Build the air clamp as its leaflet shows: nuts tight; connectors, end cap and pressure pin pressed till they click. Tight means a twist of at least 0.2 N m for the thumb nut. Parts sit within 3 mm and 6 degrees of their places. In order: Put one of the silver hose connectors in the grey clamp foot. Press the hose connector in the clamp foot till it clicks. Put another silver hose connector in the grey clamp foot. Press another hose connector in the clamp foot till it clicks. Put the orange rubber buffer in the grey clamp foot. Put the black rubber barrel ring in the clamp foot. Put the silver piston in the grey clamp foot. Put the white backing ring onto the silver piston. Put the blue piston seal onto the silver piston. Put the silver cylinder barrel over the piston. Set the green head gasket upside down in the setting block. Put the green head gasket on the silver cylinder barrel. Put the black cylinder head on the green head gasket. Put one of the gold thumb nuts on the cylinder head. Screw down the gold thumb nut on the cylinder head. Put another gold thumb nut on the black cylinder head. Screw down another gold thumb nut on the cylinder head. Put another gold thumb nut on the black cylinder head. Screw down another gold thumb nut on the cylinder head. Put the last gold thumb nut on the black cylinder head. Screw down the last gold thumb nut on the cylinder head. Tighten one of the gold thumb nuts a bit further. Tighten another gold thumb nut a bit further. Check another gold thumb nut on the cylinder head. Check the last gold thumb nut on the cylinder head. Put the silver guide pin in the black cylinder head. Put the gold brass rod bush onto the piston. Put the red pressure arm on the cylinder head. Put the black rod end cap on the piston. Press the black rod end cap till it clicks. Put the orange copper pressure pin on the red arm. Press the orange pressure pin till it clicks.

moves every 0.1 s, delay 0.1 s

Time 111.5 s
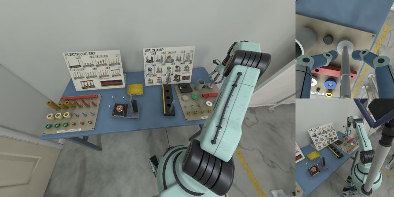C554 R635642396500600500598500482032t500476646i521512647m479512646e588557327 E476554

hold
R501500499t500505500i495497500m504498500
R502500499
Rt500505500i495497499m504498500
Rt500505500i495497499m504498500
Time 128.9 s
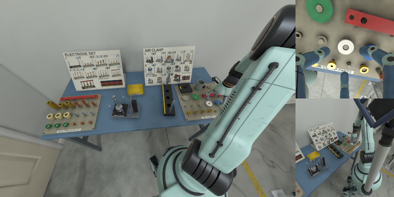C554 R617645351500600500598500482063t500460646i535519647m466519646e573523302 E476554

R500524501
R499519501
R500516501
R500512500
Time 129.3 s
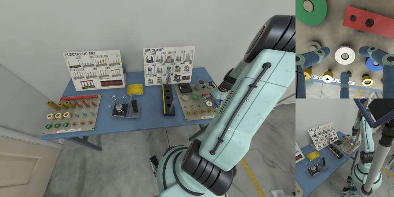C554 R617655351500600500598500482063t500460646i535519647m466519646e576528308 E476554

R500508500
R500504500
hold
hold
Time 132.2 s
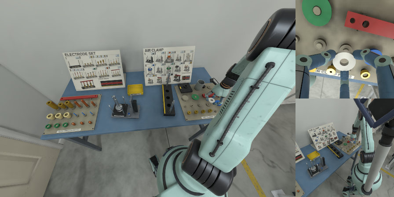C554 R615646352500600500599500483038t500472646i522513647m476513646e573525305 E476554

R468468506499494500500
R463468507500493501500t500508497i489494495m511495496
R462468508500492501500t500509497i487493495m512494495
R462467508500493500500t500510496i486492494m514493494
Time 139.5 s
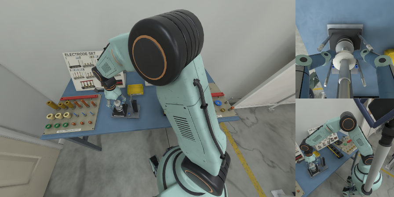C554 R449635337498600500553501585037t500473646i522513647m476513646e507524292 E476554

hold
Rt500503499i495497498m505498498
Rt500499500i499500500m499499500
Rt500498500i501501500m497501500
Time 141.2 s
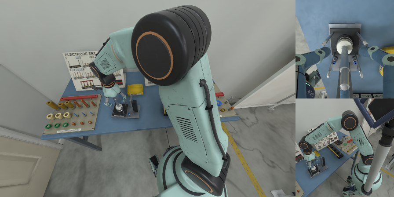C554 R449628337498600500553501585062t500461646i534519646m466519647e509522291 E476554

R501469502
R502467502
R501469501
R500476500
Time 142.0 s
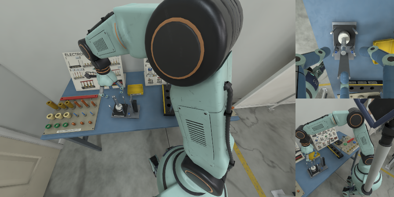C554 R450609338498600500553501585062t500461646i534519646m466519647e515517286 E476554

R507500501500501500500t500498500i501501500m499501500
R515500503500502500500
R524499505500502500500m499501500
R532499507500503499500
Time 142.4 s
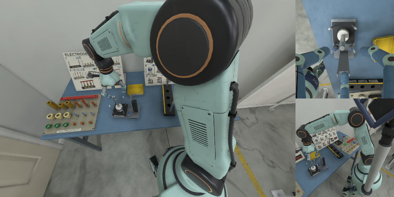C554 R454609339498600500554501584064t500460646i535520646m466520647e517516286 E476554

R540498510500505499500
R546497513500505499500
R549498513500505499500
R550500512500505499500
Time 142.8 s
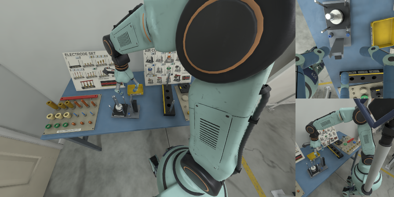C554 R472608343498600500560501580065t500459646i535520646m465520647e525513283 E476554

R549500513500506499500
R549500514500506499500
R549500514500505499500
R549501513500505499500
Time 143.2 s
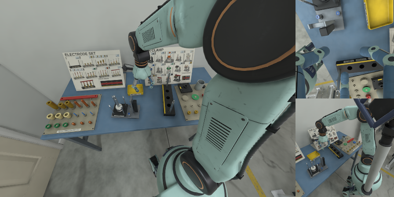C554 R497608350498600500567501574065t500459646i535520646m465520647e534510280 E476554

R550501513500505499500
R551502513500505498500
R552502513500506498500
R550502513500506499500
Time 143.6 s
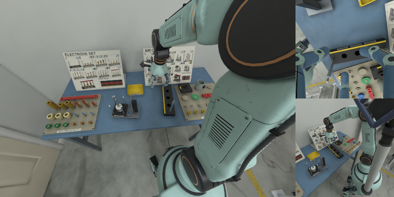C554 R516609355499600500572501570065t500459646i535520646m465520647e538509279 E476554

R548503513500505499500
R546505511500505499500
R547506505500505499500
R549505500500506499500
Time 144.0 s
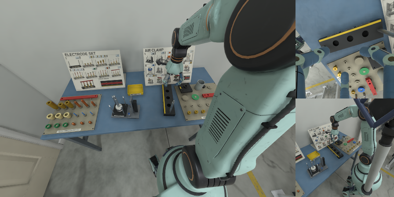C554 R540611360499600499578501563065t500459646i535520646m465520647e542510282 E476554

R552506498500506499500
R553508498500505499500
R552509499500505499500
R552510498500506499500
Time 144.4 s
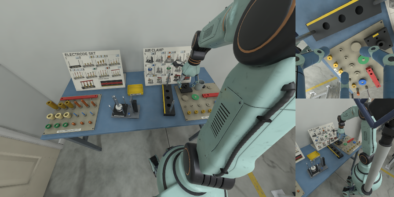C554 R560613359499600499582501557065t500459646i535520646m465520647e545510284 E476554

R553511497500506498500
R552511497500505498500
R552511497500505499500
R550511497500505499500
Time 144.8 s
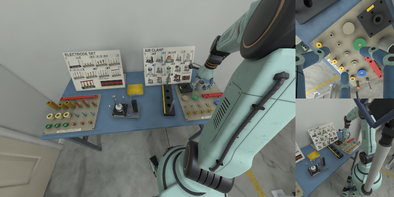C554 R583618358499600499587501550065t500459646i535520646m465520647e551512288 E476554

R550510497500506499500
R550510497500506499500
R551510497500505499500
R551511497500505499500
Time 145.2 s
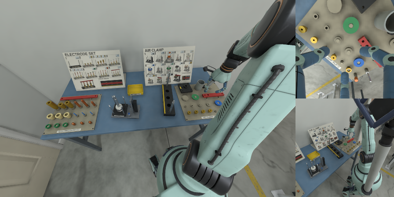C554 R605622357499600499591501542065t500459646i535520646m465520647e561516294 E476554

R550512497500506499500
R547515497501505499500
R538522496501503499500
R528529495500502499500
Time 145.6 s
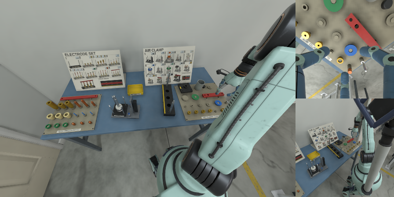C554 R628630355499600500594501535065t500459646i535520646m465520647e576523301 E476554

R519533496
R514535497
R509534498
R505532500
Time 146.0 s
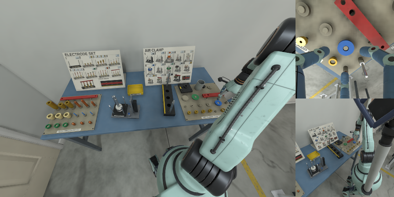C554 R634643353500600499594501534065t500459646i535520646m465520647e582529305 E476554

R501527500
R500523500
R500518500
R500515499
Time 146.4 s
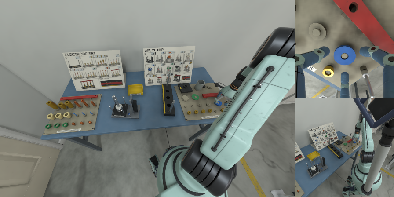C554 R635655353500600499594500534065t500459646i535520646m465520647e586534309 E476554

R499510499
R499507500
R499504500
hold
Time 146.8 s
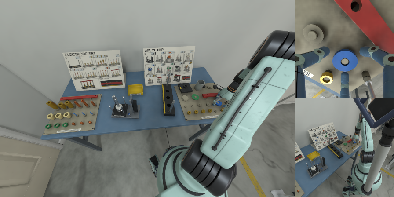C554 R635659353500600500594500534065t500459646i535520646m465520647e588537311 E476554

hold
R500500500t500504500i496498500m504497500
R501500500
Rt500504500i496498500m504497500
Rt500504500i496498500m504498500
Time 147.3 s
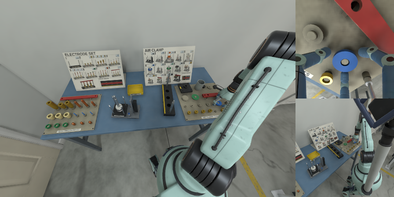C554 R635659353500600500594500534058t500463646i532519646m468518647e588537311 E476554

Rt500504500i497498500m504498500
Rt500504500i497498500m504498500
Rt500504500i497498500m504498500
Rt500504500i497498500m504498500
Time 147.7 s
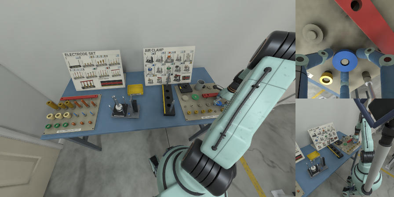C554 R635659353500600500594500534048t500468646i528517646m473516647e588537311 E476554

Rt500504500i497498500m504498500
Rt500499500i501500500m501500500
Rt500503499i495497499m506497498
Rt500508497i490494496m511494495
Rt500511497i486492495m514491494
Rt500510497
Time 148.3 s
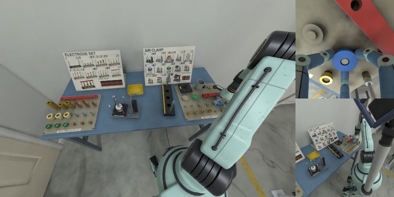C554 R635659353500600500594500534042t500471646i526515646m476514646e588537311 E476554

Rm513492495
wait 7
R500498500
R500496500
R500494500
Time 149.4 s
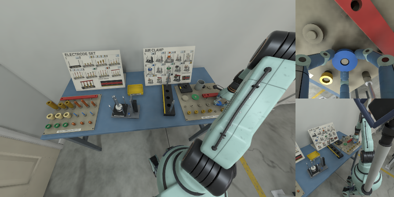C554 R635659353500600500594500534042t500471646i525515646m475514646e588537311 E476554

R500492500
R500489500
R500485501
R499477500
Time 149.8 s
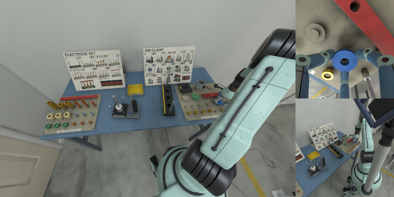C554 R635655353500600500594500534042t500471646i525515646m476514646e587535309 E476554

R497471499
R492468501
R484468503500499500500
R472470504500498500500
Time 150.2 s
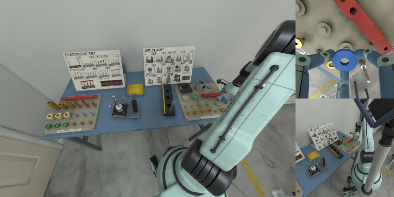C554 R633643353500600500594500534042t500471646i525515646m476514646e582529305 E476554

R462474504499498500500
R458477504499498500500
R456477504500497501500
R457476505
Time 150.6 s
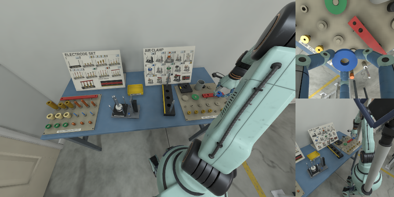C554 R618631355501600500593499537042t500471646i525515646m476514646e570521300 E476554

R457475506500498501500m514494495
R458474506500498501500
R458474507500498501500
R456478506499497501500
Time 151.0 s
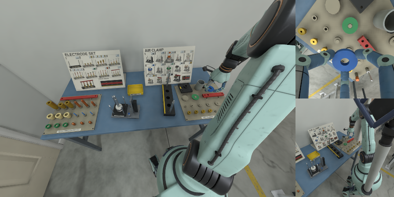C554 R599620357501600500592499540042t500471646i526515646m476514646e559515293 E476554

R454482505499496501500
R453488503500495500500
R452492501500494500500m512492495
R449496500500493501500
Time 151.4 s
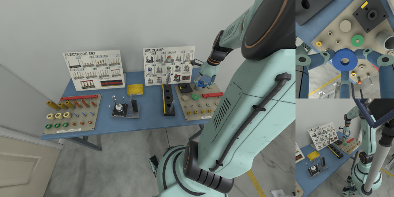C554 R579612359501600500589499545042t500471646i526515646m476514646e550511287 E476554

R447498500500493501500
R448498500500494501500
R449498499500494501500
R451499499500493501500
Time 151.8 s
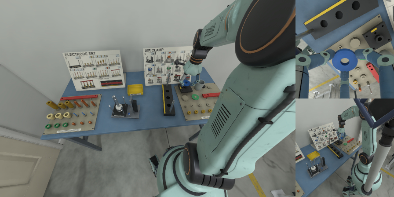C554 R557611359501600500584499554042t500471646i526515646m476514646e545510282 E476554

R452499500500493501500
R452498500500494501500
R452496498500494501500
R451495498500493502500
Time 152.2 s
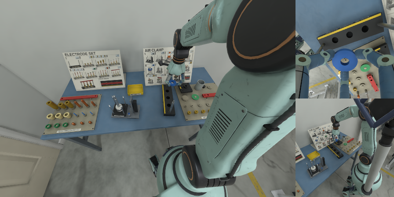C554 R535610359501600500578499562042t500471646i526515646m476514646e541509281 E476554

R449496498500493502500
R449497497499494501500
R450498495499494501500
R451498492500494501500
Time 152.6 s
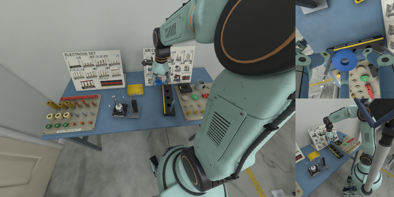C554 R513608357501600499572500569042t500471646i526515646m476514646e537510282 E476554

R452498488500495501500
R454498486500495501500
R454499485500495502500
R454500485500495502500
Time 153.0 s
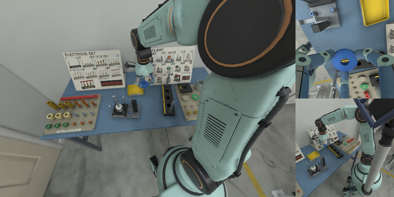C554 R489607351501600500565500576042t500471646i526515646m476514646e530511283 E476554

R454500483500495501500
R453499483500494501500
R454499485500495501500
R457500486500495501500t500510496m513494495
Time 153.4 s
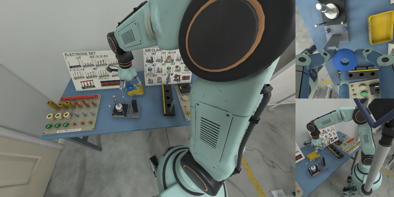C554 R471607345500600500559500580042t500471646i526515646m476514646e525513284 E476554

R462501487500496502500
R469501490500496502500
R475502492500497501500
R484506495
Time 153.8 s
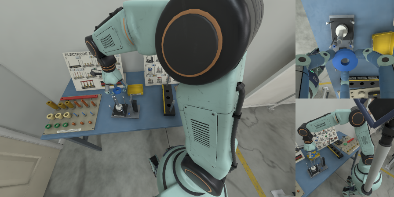C554 R455607339499600500554501584041t500471646i526515646m476514646e518516285 E476554

R492511496499499501500
R498512498
R500510499
R500508499
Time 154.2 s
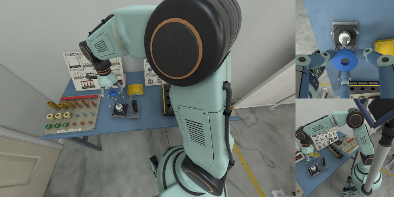C554 R450611337498600499553502585041t500471646i526515646m476514646e515518287 E476554

R499507500
R500507500
R501508500
R500508500
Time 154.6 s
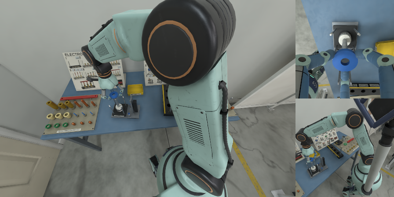C554 R450615337498600499553502585041t500471646i526515646m476514646e514518288 E476554

R499508500
R500507500
R500507500t500509497i486494495m512492496
R500506499
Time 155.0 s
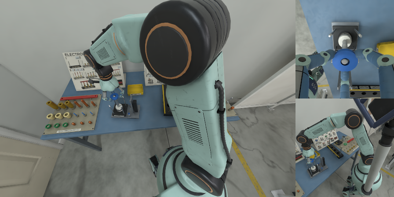C554 R450618337498600499553502585041t500471646i526515646m476514646e513519288 E476554

R500504499
R500502499
Ri488492495m514493495
hold
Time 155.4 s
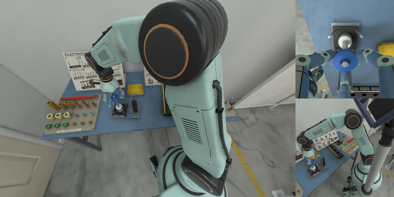C554 R450620337498600499553502585042t500471646i525516646m475514647e512519288 E476554

hold
R500501501
R500502501
R499503500
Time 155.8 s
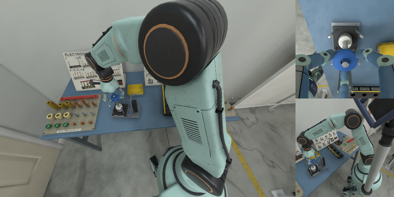C554 R450620337498600499553502585041t500471646i525515646m476514647e512519288 E476554

R499504500
R500504500
R500504500
R500504500
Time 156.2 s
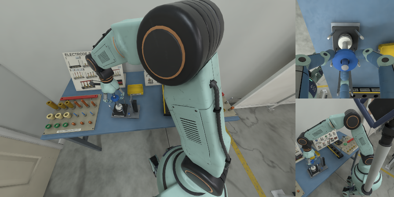C554 R449622337498600499553502585041t500471646i525515646m476514647e512520289 E476554

R500504500
R500504500
R500504500
R500505500
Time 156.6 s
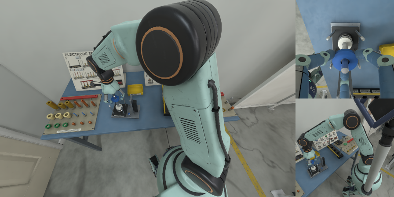C554 R449624337498600499553502585041t500471646i525515646m476514647e511520289 E476554

R500507500
R500509500
R500510499
R500510499
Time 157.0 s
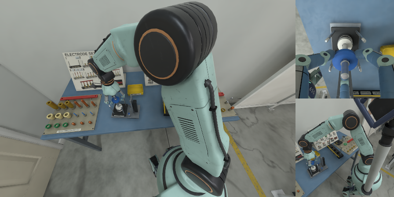C554 R449627337498600499553502585041t500471646i525515646m476514647e510521290 E476554

R500510500
R500511501
R500511500
R500510500
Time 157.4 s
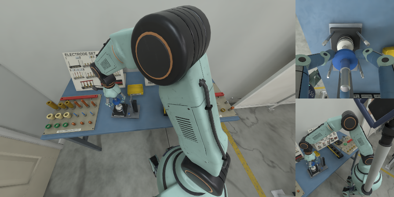C554 R449631337498600499553502585041t500471646i525515646m476514647e509522291 E476554

R500508500
R500507500
R499505500m514494494
R499503500
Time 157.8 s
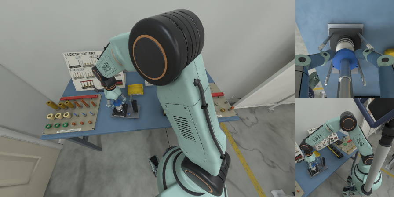C554 R449635337498600499553502585041t500471646i525515646m476514647e507524293 E476554

hold
hold
hold
Rt500504499i493496498m507496498
Rt500499500i499500500m500500501
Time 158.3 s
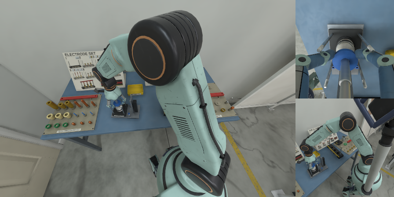C554 R449636337498600499553502585041t500471646i526515646m476515646e507524293 E476554

Rt500498500i502501500m498501500
Rt500496500i503502500m497502500
Rt500491500i508504500m491505499
Ri507504500m491505499
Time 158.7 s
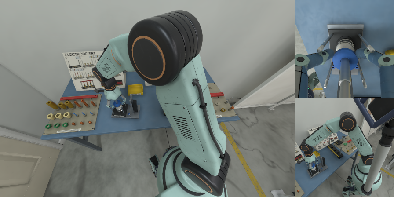C554 R449636337498600499553502585048t500467646i528517646m473516647e507524293 E476554

Rm494503500
hold
hold
Rt500500501
R501497500
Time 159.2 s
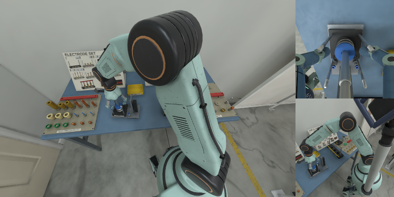C554 R449636337498600499553502585063t500461646i535520646m466520647e507524293 E476554

R501493500
R501488500
R501482500
R500476500
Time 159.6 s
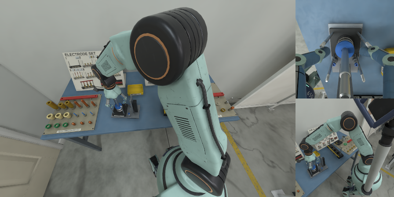C554 R450632337498600499553502585063t500461647i535520646m466520647e508523292 E476554

R499471501
R498467501
R500468500
R500471500
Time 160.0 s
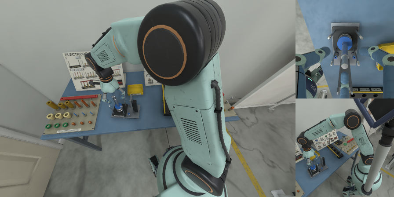C554 R449619337498600500553502585063t500461647i535520646m466520647e512520289 E476554

R500475500
R500482501
hold
R500499500
